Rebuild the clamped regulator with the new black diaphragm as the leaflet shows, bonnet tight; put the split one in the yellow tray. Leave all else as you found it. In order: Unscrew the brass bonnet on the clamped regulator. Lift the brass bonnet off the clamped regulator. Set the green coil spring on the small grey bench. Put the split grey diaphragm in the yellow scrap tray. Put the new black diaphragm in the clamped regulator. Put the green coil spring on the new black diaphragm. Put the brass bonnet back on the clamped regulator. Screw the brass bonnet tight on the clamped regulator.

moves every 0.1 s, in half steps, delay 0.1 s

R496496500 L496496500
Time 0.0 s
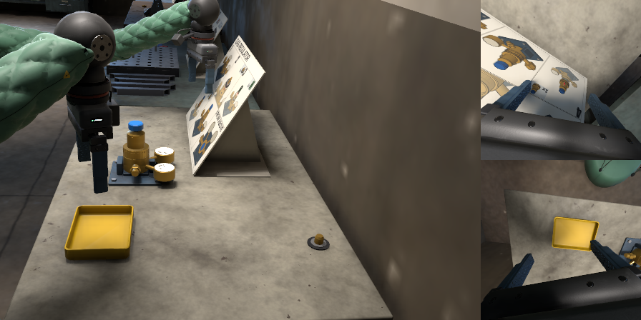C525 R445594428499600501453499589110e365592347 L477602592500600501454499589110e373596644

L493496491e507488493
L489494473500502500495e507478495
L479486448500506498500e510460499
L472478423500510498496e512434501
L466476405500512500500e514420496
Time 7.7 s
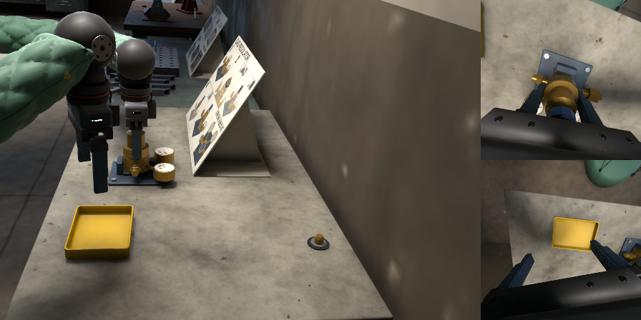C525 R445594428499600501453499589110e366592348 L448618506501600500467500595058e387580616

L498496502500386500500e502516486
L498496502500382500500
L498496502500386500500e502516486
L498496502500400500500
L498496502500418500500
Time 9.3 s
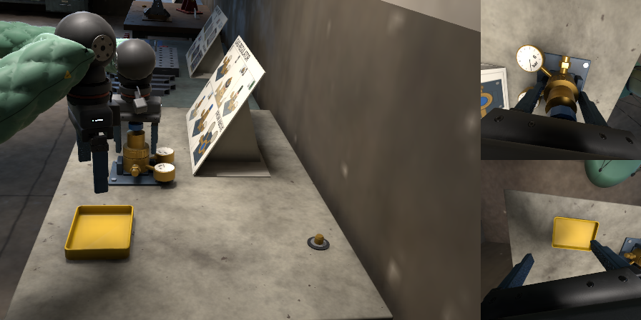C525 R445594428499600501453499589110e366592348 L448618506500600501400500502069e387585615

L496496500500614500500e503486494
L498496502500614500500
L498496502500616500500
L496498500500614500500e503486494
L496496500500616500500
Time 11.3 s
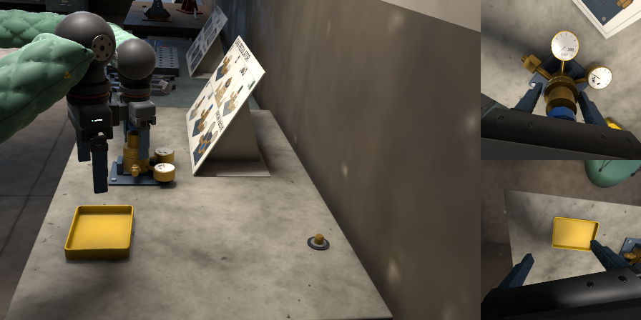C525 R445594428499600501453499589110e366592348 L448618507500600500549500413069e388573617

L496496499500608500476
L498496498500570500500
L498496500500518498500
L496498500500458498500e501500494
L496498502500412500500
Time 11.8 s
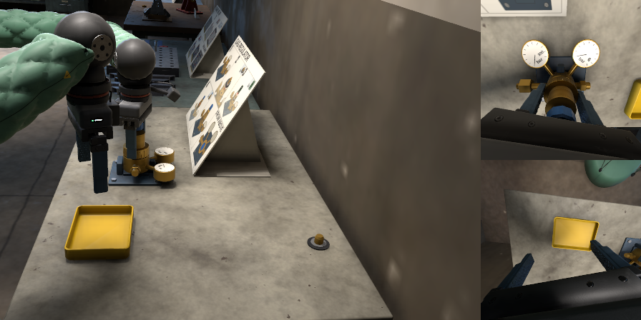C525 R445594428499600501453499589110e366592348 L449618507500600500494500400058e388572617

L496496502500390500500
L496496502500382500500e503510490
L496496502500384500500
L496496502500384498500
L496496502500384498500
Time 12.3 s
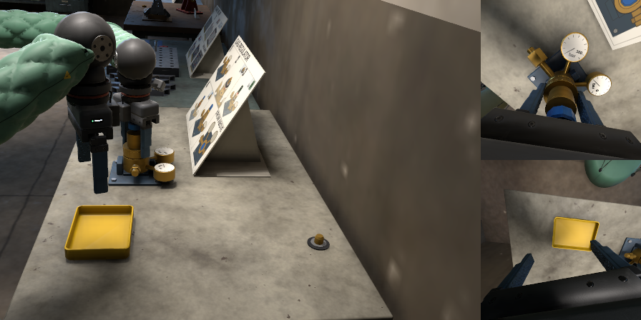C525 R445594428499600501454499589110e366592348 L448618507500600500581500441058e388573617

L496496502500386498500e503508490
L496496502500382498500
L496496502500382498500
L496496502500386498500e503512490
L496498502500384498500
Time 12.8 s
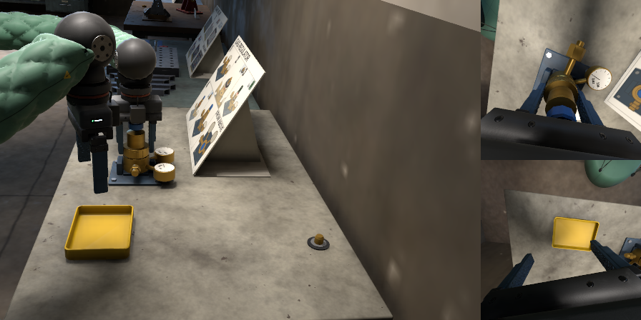C525 R445594428499600501453499589110e366592348 L447618507500600500591500540058e388575617

L496498502500386498500
L496498502500388498500e504512485
L496498502500384498500
L496498502502386500500
L496498502502386500500e504514483
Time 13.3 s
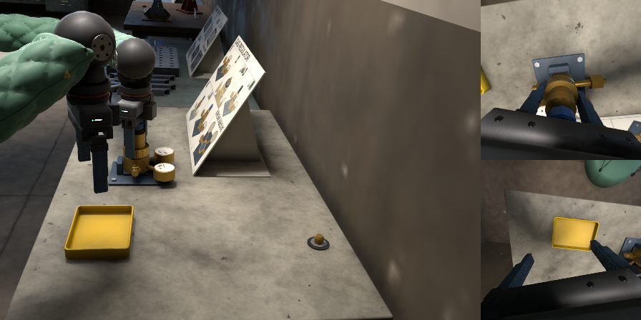C525 R445594428499600501453499589110e366592348 L447618506501600500521500598058e387578617

L496496502500386500500
L496496502500384500500
L496498502500386500500e502514488
L496498502500384500500
L496498502500384500500
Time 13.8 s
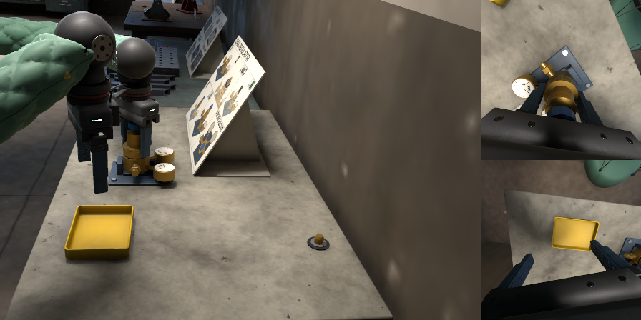C525 R445594428499600501453499589110e366592348 L448618506500600501426500567058e387581616

L496498502500384500500e502518486
L496498502500394500500
L496498502500432500500
hold
L496498502500496500500
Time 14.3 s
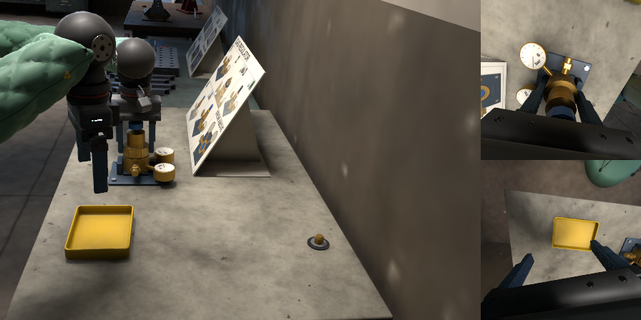C525 R445594428499600501453499589110e366592348 L449618506500600501402500482058e387585615

hold
L496496500
hold
hold
hold
L496496500500500500500
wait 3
L496496500500500500514
L496498500500500500510
L496498500500508500500
L498498502500546500500
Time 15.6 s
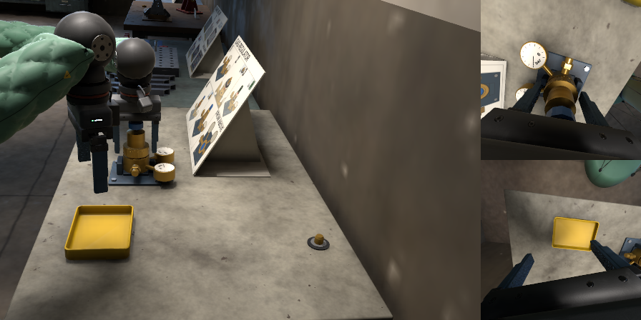C525 R445594428499600501453499589110e366592348 L448618506500600501402500480072e387585615

L498496502500588500500
L498496502500612500500e503480496
L496496500500614500500
L498496500500614500500
L496496500500614500500
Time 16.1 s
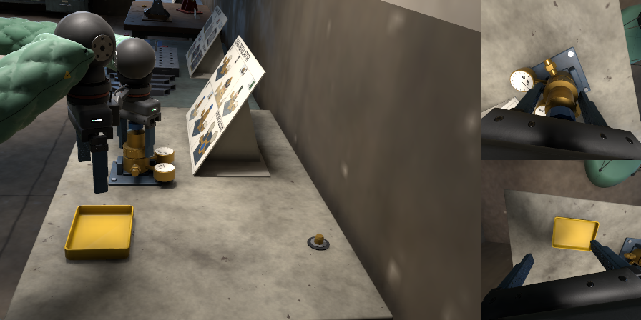C525 R445594428499600501453499589110e366592348 L448618506500600501420500560068e387581616

L498496500500616500500e503490492
L496498502500614500500
L496498502500616500500
L496498502500614500500e505490489
L498496500500614500500
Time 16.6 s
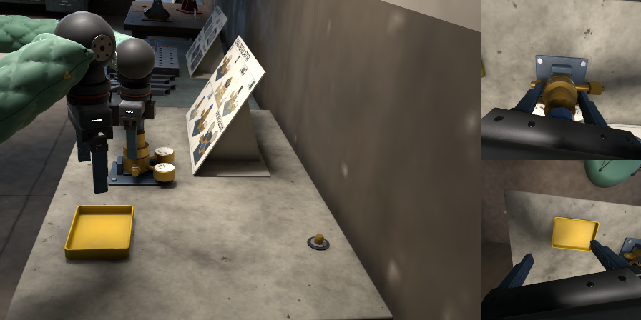C525 R445594428499600501453499589110e366592348 L447618506501600500502500600068e387579617

L498496500500612500500
L498496500500614500500e504494487
L498496500500614500500
L496496500500614500500e503488492
L496498500500612500500
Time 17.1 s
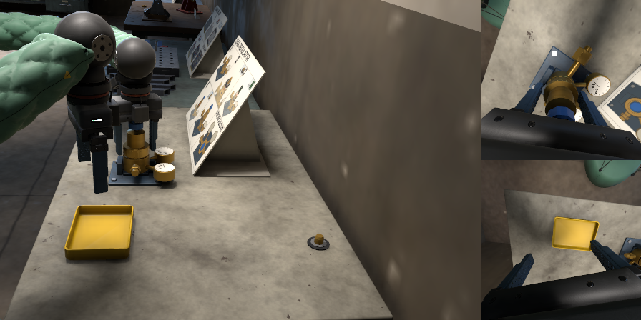C525 R445594428499600501453499589110e366592348 L447618507500600500592500540068e388576617

L496496500500616500500
L496496500500614500500
L498496500500616500500e503498490
L498498500500614500500
L498498500500616500500
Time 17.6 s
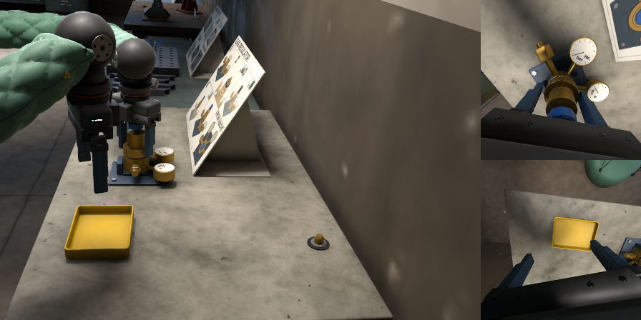C525 R445594428499600501453499589110e366592348 L448618507500600500580500440068e388574617

L498498500500614498500e503494492
L498496502500612498500
L498496502500606500476
L498496502500570500500
L498498500500524500500
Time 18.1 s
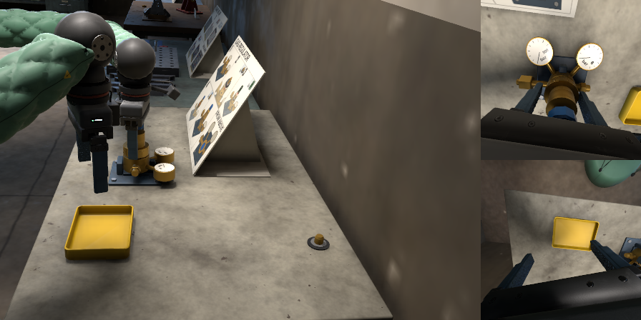C525 R445594428499600501453499589110e366593348 L449618507499600500494500400059e388572617

L496496502500464500500
L496496502500414500500e503504490
L496496502500388500500
L496496502500384500500
L496496502500382500500e503508490
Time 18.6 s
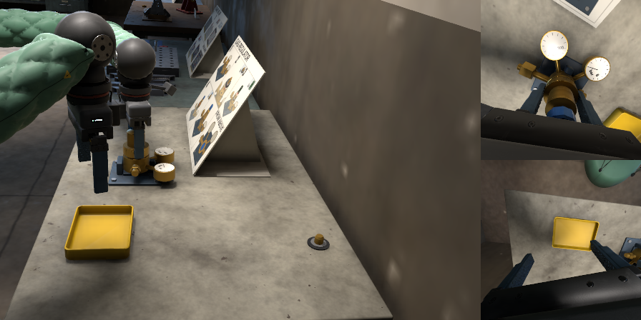C525 R445594428499600501453499589110e366592348 L448618507500600500547500412058e388572617

L496496502500382500500
L496496502500386500500
L496496502500382498500
L496496502500384498500e503510490
L496496502500384500500
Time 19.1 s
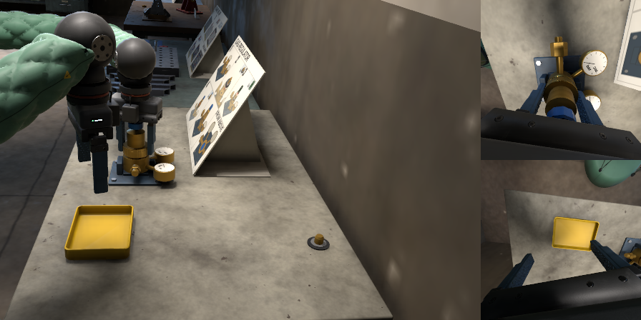C525 R445594428499600501453499589110e366592348 L447618507500600499600500497058e388574617

L496496502500384500500
L496496502500384500500e504510485
L496496502500384500500
L496496502500384500500
L496496502500384500500e504512485
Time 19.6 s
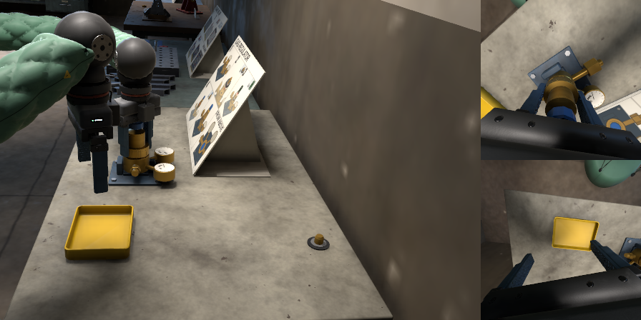C525 R445594428499600501453499589110e366592348 L447618506501600500552500585058e387576617

L496496502500384500500
L496496502500382500500
L496496502500382500500
L496498502500384500500e502514488
L496498502500386500500
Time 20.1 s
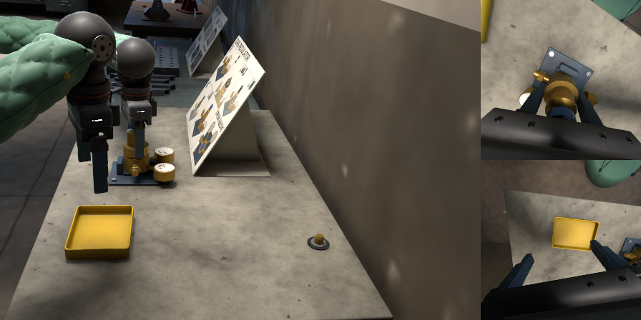C525 R445594428499600501453499589110e366592348 L448618506500600500452500588058e387580616

L496498502500384500500
L496498502500384500500e502518486
L496498502500382500500
L496498502500388500500
L496498502500424500500
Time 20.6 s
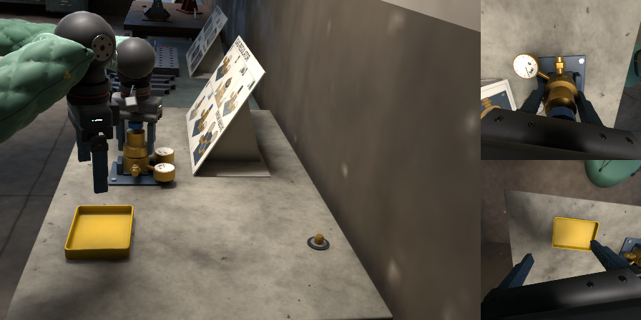C525 R445594428499600501453499589110e366592348 L448618506500600501400500503058e387583616

hold
L496498502500494500500
hold
L496496500
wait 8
L496496500500500500514
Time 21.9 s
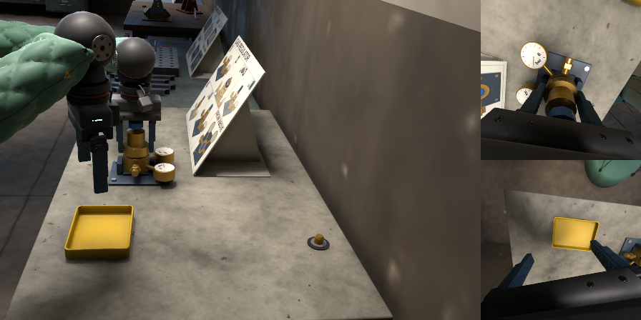C525 R445594428499600501453499589110e366592348 L449618506500600501402500480058e387585615

L496496500500506500511
L498496500500544500500
L498498500500588500500
L498498500500612500500e503486494
L496498500500614500500
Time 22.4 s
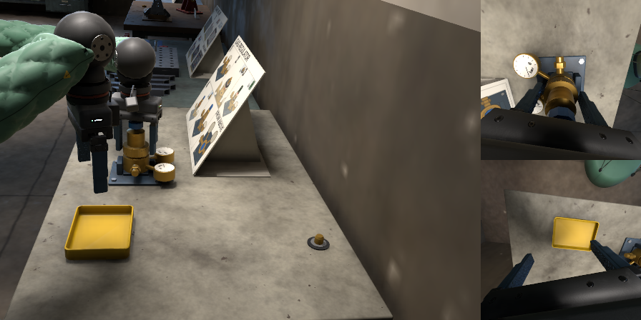C525 R445594428499600501453499589110e366592348 L448618505500600501403500523069e387584615

L498496502500614500500
L498496502500616500500e503486494
L498496502500614500500
L496496500500616500500
L496498500500614500500e503490492
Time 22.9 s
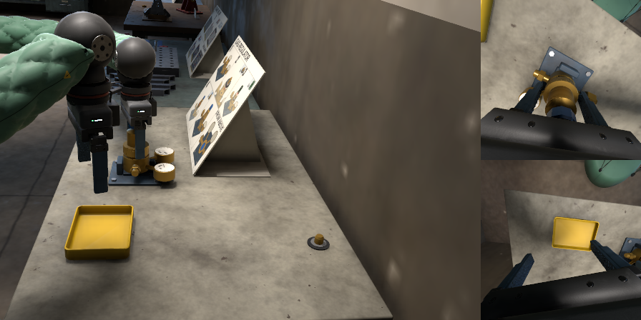C525 R445594428499600501453499589110e366592348 L448618506501600501471499596069e387580616

L498496502500614500500
L498496502500614500500
L496498500500616500500e503494492
L496496500500616500500
L498496500500616500500
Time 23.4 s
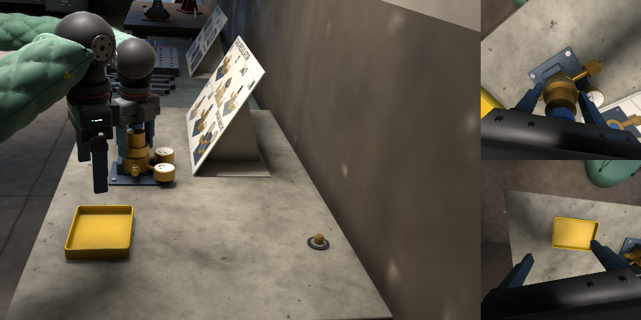C525 R445594428499600501453499589110e366592348 L447618506501600500568500573069e387577617

L498496500500614500500e504492487
L498498500500616500500
L498496502500612500500
L496498500500614500500e504496487
L496496500500616500500
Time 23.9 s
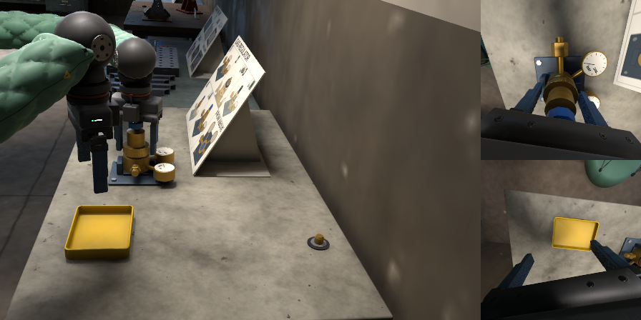C525 R445594428499600501453499589110e366592348 L448618507500600499597500478069e388575617

L496496500500614500500
L498494500500614498500e501496494
L496496500500614498500
L496496502500616500500
L496498500500608500476e504500487
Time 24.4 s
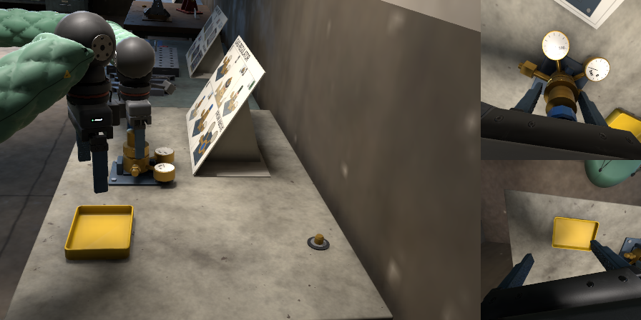C525 R445594428499600501453499589110e366592348 L448617507500600500530500405069e388572617

L498498500500570500500
L498498502500518500500
L498496502500458500500
L498496502500412500500
L498496502500388500500e504506485
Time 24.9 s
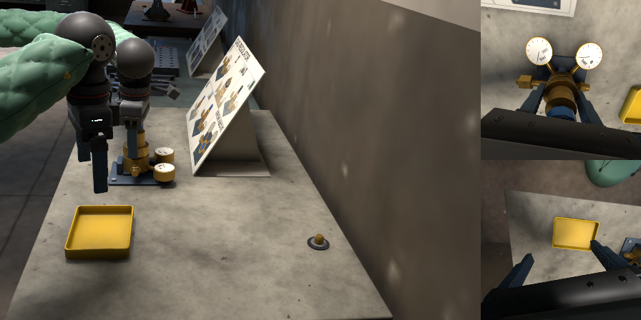C525 R445594428499600501454499589110e366592348 L448618507499600500510500401059e388572617

L498496502500384500500
L498496502500382498500
L498496502500384498500e503512490
L498496502500384498500
L498496502500384498500e503508490
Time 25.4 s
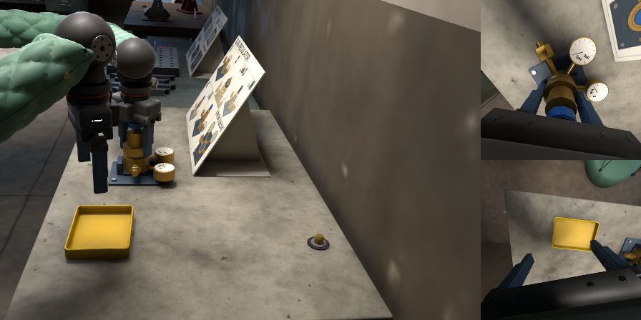C525 R445594428499600501453499589110e366592348 L448618507500600500591500458059e388573617

L499496504500382498500
L499496504500384498500
L498496502500386498500e503508490
L496494502500382498500
L496494502500386498500
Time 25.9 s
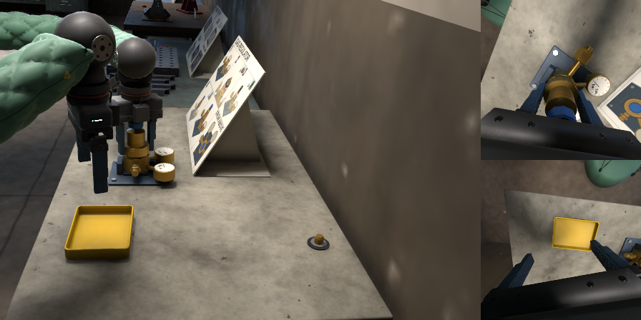C525 R445594428499600501453499589110e366592348 L447617506500600500587500550059e388575617

L496494502500386498500
L496494502500382500500e502512488
L496494502502384500500
L496494502502384500500
L496494500500384500500e502512488
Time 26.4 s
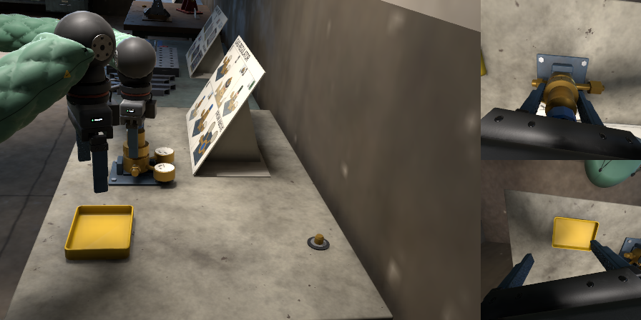C525 R445594428499600501453499589110e366592348 L448617506501600500491500600059e387578617

L496494500500382500500
L496494500500384500500
L496494500500388500500
L496494500500386500500e502518486
L498494500500394500500
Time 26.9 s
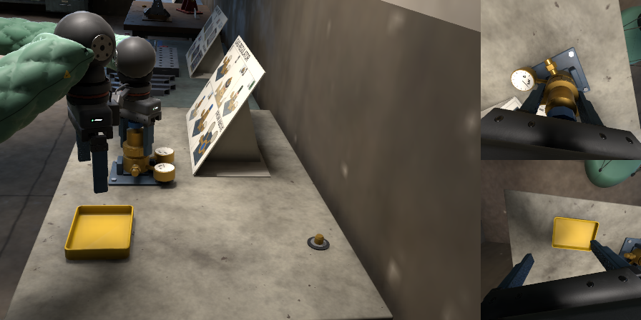C525 R445594428499600501453499589110e366592348 L448617506500600501414500551059e387582616

L498494500500412500500
L496492502500436500500e504506485
L496490502500460498500
L496490500500482498500
hold
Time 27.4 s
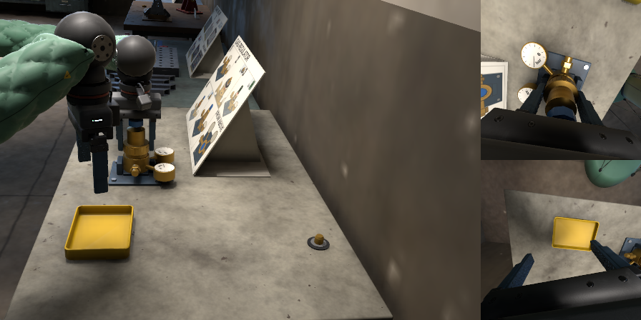C525 R445594428499600501453499589110e366592348 L449616506500600501402500481059e387584615

hold
L498496502500500500500
L498492502
L496478500e505468493
R497496504500500500496 L496460499e507442493
R496496519500502500500 L496436500e507440491
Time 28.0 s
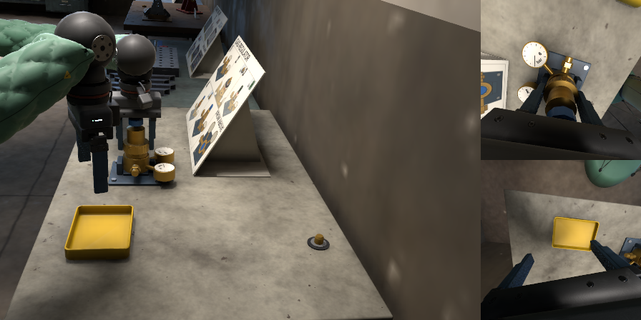C525 R445594428499600501453499589110e366592348 L448615506500600501402500480059e387582616

R499498538500504500488 L496424502e505434493
R500498568500508500500 L497418504e503422492
R500498595500512500491e554432515 L497418510e498408498
R499496609500514498500e561416523 L489444540e489436524
R497494609500514498491 L479474575
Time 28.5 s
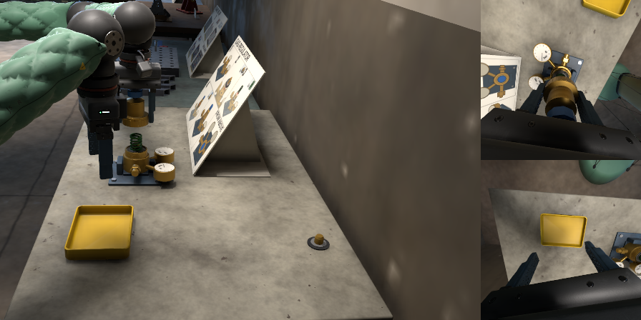C525 R446594441499600501459499591089e374583350 L448597507500600501402500480059e387561617

R498496615502514500500 L474496598
R502496617502514500490 L475502604
R502498613502514500500 L474508600
R500498611502514500491 L472508600
R500498611502514500500e577412571 L470508602e455514576
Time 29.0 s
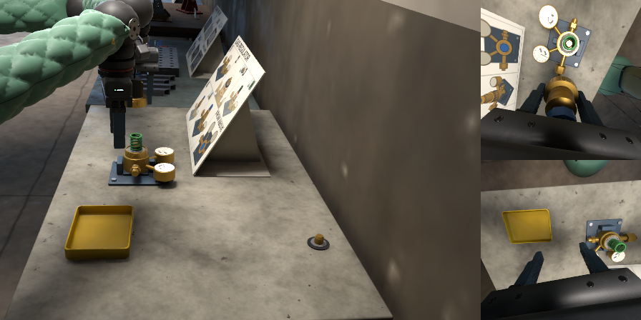C525 R446594468500600500469500595070e392559360 L444596528500600500402500480059e379560638

R502498613502514500492e576418579 L472508600e455512574
R502500611502514500500e573424584 L473510594e456516568
R501500603502514500497e567432586 L475512588e455520560
R499500575500510500500 L480508563e471512540
R498500549502506500500 L487504540
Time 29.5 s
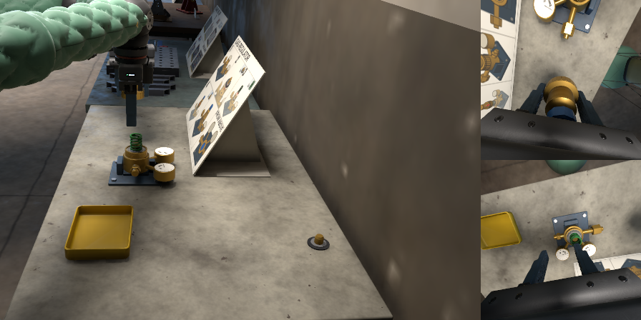C525 R447595499499600501483499599050e410538379 L437600555500600500402500480059e366563659

R497496523 L494498517
L497496504
R498496500500500498500
hold
hold
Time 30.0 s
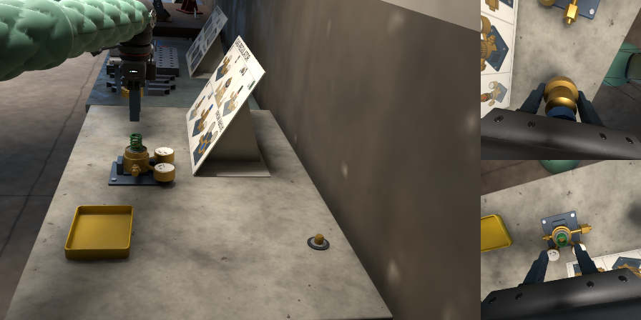C525 R448596505500600501486499599050e413534384 L435601561500600501402500480059e363564663

hold
R496496500
R494494499
R494492499 L498494498
R494494501
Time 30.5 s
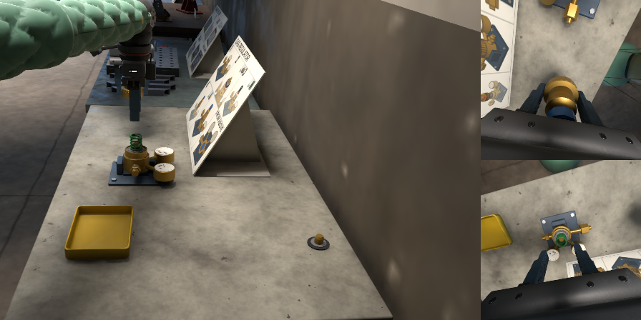C525 R447595506500600501486499599050e413533385 L435601561500600501402500480059e363564664

hold
hold
R498498500500500500503
R498506500
R498518500500500500497
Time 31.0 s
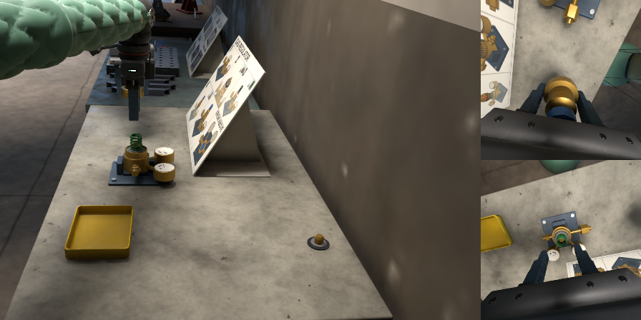C525 R447595506500600501486499599051e413533384 L435601561500600501402500480059e363564663

R496536502
R497550504500500500493e510492515
R498554502e510492515
R500548498
R498536498
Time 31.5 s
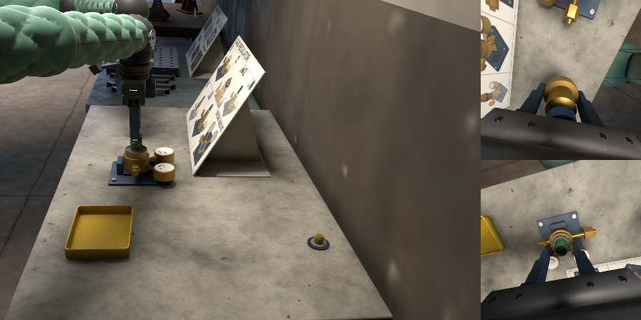C525 R447607506500600501486499599045e414533386 L435601561500600501402500480059e363564663

R498524500
hold
R496500500500500500503
hold
R496498500500500500466
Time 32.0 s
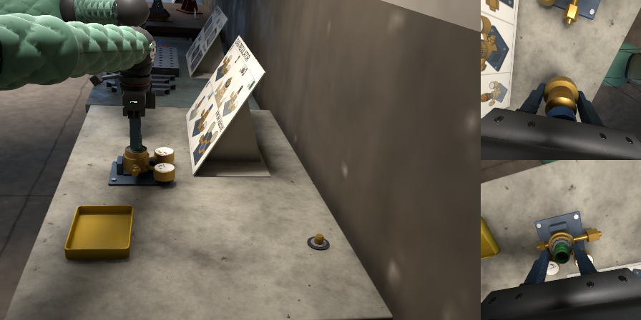C525 R447612506500600501486499599048e415534386 L435601561500600501402500480059e363564663

hold
hold
hold
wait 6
R498496502
hold
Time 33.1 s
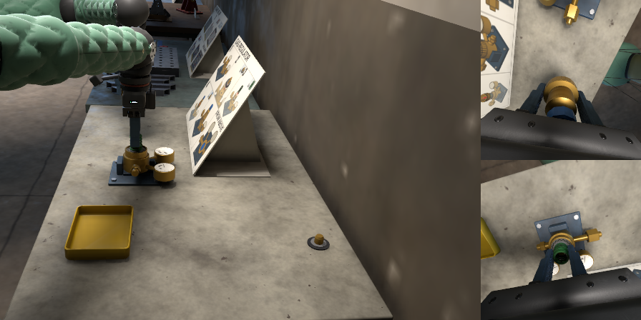C525 R447612506500600501486499599028e415534386 L435601561500600501402500480059e363564663

R498496502
hold
hold
R496482500
R498466498
R504454485
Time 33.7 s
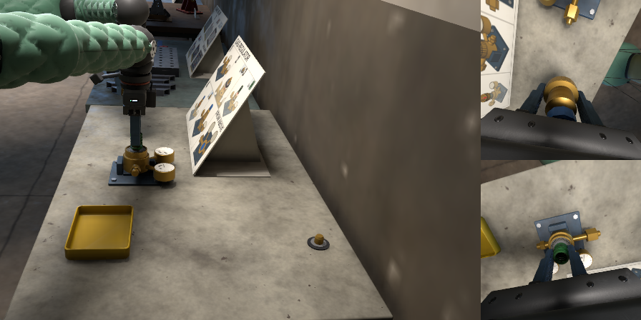C525 R447610506500600501486499599028e415534386 L435601561500600501402500480059e363564663

R512456466
R524470437e473534457
R536486413e465554446
R541498404e461558442
R541504406e464552454
